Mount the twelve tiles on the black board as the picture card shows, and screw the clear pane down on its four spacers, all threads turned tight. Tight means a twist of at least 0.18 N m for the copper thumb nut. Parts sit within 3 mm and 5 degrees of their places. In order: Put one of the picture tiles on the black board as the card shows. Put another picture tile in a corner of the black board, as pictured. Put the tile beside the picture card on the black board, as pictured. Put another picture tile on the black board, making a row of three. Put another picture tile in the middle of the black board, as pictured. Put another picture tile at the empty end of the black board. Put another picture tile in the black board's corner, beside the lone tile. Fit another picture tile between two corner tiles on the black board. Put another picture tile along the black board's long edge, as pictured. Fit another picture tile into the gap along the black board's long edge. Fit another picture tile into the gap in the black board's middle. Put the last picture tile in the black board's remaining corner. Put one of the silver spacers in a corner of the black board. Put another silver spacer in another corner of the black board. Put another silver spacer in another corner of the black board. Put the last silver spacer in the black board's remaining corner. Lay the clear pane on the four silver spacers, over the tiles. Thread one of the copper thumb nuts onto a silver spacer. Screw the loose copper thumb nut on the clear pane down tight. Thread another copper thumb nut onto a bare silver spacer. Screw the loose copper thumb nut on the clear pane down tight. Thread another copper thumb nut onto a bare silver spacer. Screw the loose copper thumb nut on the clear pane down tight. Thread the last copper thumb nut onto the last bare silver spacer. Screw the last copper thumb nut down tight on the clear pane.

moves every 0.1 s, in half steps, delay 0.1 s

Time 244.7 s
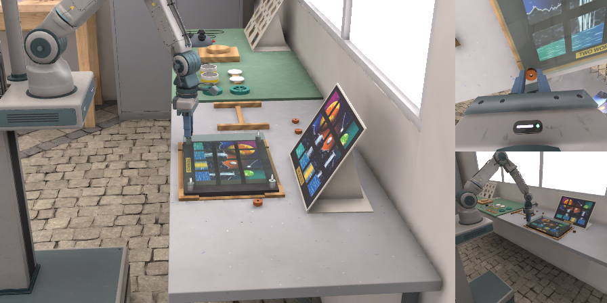C524 R471690710500600500473500404023e427561739

R496500501500622500500
R496498501500620500500e513520550
R496498501500620500500
R496498501500622500500
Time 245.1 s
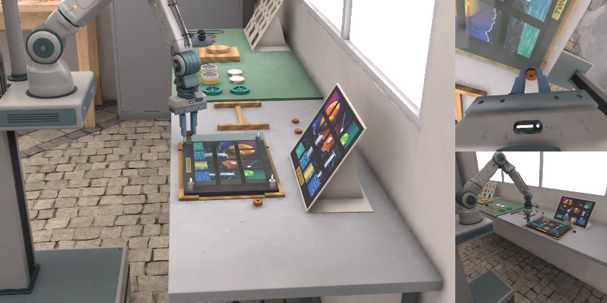C524 R471690710501600500409500459023e430564749

R496498501500622500500
R496498501500620500500
R498500501500620500500e512530547
R498500501500620500500
